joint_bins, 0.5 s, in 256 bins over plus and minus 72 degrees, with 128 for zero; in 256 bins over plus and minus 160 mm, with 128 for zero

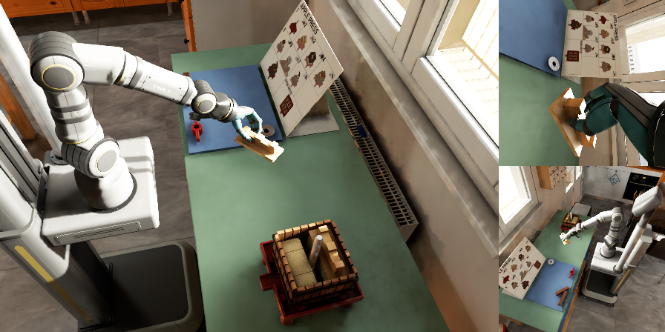R joints 135 5 142 133 -7 7 -38, 463 45 197, 30 -36 -88, 74 67 -2, 15, tips 13 26 104, 18 53 105, 3 54 105. Torso joints 536. Base. Camera 289 -677 987, 14 61 -78, 98 -22 1

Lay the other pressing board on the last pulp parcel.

131 130 116 125 77 134 183 1 128 128 128 128 128 128 128 128 128 128 128 128 128
